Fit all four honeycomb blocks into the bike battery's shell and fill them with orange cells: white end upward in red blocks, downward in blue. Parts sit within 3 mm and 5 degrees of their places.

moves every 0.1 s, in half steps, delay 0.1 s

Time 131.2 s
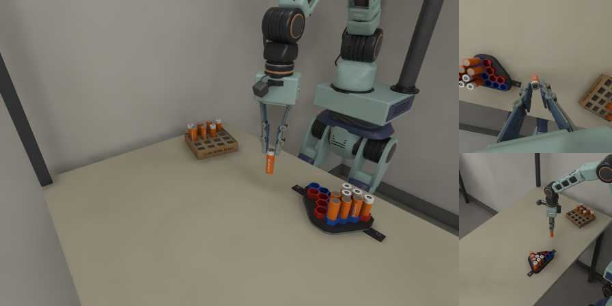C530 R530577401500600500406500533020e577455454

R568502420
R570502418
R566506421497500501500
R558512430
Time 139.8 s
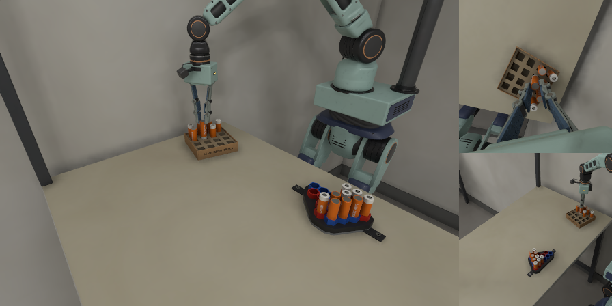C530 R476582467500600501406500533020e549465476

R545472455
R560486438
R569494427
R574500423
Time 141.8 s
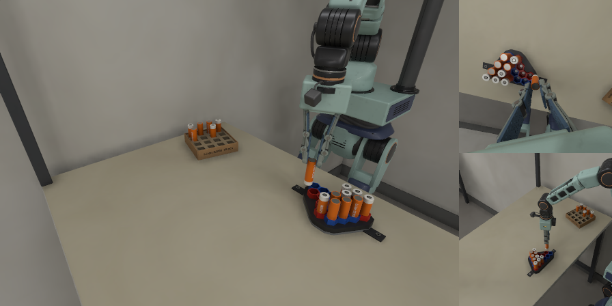C530 R553578390500600502406499533020e588453450

R549514448
R534510465
R520506479
R508504491
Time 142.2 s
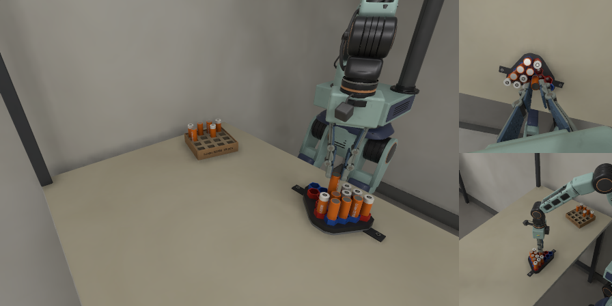C530 R563581380500600501406499533020e591457443

R501502498
hold
hold
hold
R500502500
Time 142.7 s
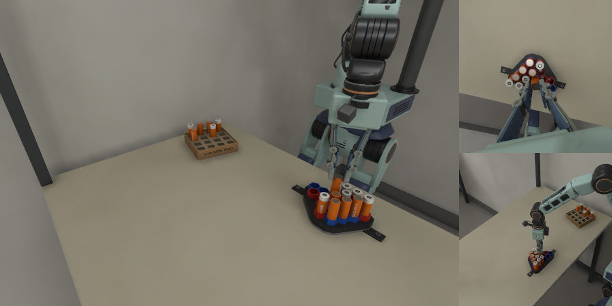C530 R563581379500600501406500533020e591457443

R500504500
R500506500
R500508500
R500510500
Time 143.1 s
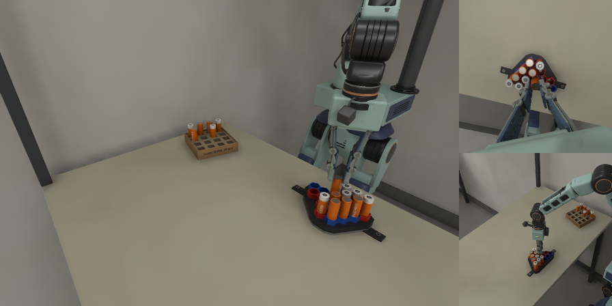C530 R563582379500600501406500533020e591457442

R500510500
R500510500
R500512500
R500512500
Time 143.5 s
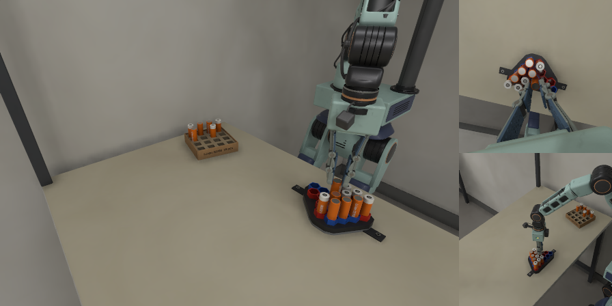C530 R563584379500600501406500533020e590458441

R500510500
R500506500
hold
R500500500
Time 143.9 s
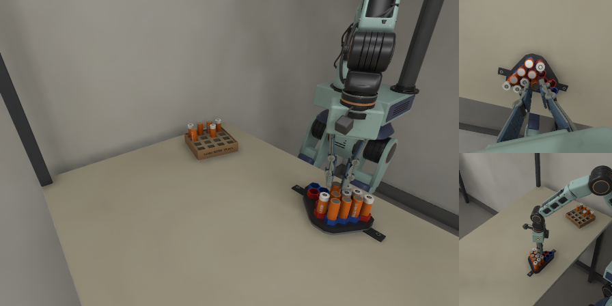C530 R563586379500600501406500533020e590459440

hold
hold
R500500500499500502512
R500500500497500501500
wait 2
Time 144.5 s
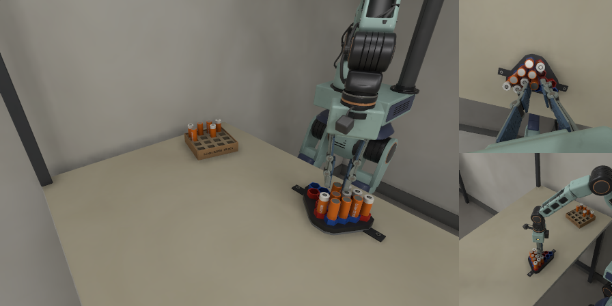C530 R563586379500600500406500533032e590459440

hold
hold
hold
R499486502
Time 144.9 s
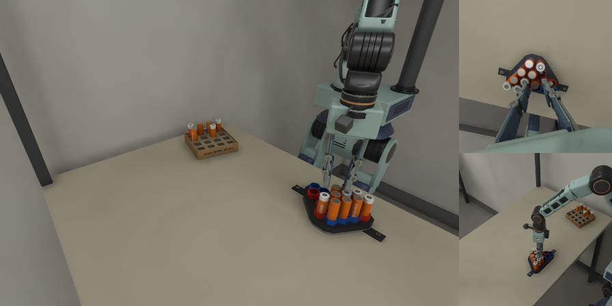C530 R563586379500600500406500533032e590459441

R493470507
R469460528
R445460551
R429470564
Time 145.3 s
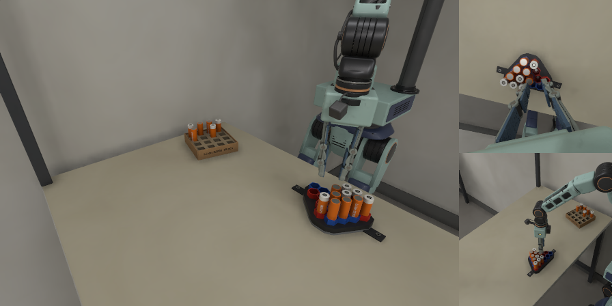C530 R559580384500600500406500533032e590456445

R423482570
R417492573
R416498575
R419498574
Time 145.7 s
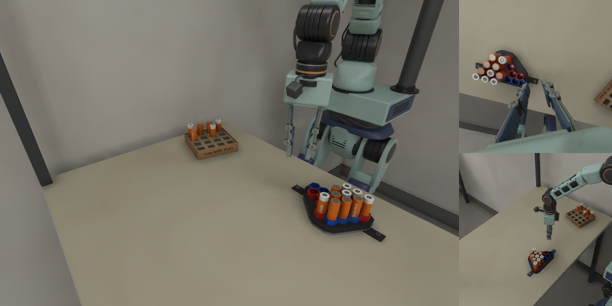C530 R541576399500600499406500533032e585452454

R420498573
R419498574
R417500573
R419500574
